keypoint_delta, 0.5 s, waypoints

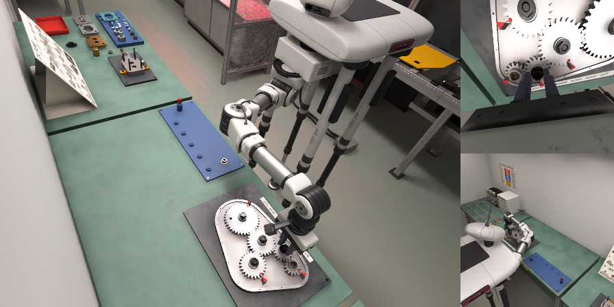R 260 764 383, 0 100 0, -51 0 86, 24. Base. Camera 832, 9 72 69, 99 -13 0

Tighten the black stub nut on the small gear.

R500500499497499534503499469 B500500500
